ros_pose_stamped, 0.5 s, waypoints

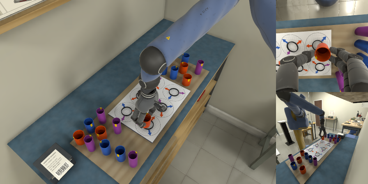R 481 -611 118, 1 -5 -100, 78 63 -2, 41, tips 0 -32 176, 15 32 178, -15 31 177. Camera 583 -109 887, -8 -65 -76, -99 13 0
pose: {position: {x: 0.4805, y: -0.6106, z: 0.1182}, orientation: {x: 0.431, y: 0.902, z: -0.021, w: 0.016}}
gripper: {position: 0.0410}
thumb: {thumb_x: 0.0000, thumb_y: -0.0320, thumb_z: 0.1763}
index: {index_x: 0.0152, index_y: 0.0318, index_z: 0.1778}
middle: {middle_x: -0.0152, middle_y: 0.0312, middle_z: 0.1775}

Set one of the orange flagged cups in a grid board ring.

pose: {position: {x: 0.4635, y: -0.6246, z: 0.0994}, orientation: {x: 0.584, y: 0.810, z: -0.035, w: 0.040}}
gripper: {position: 0.0264}
thumb: {thumb_x: 0.0000, thumb_y: -0.0236, thumb_z: 0.1744}
index: {index_x: 0.0152, index_y: 0.0254, index_z: 0.1761}
middle: {middle_x: -0.0152, middle_y: 0.0259, middle_z: 0.1761}
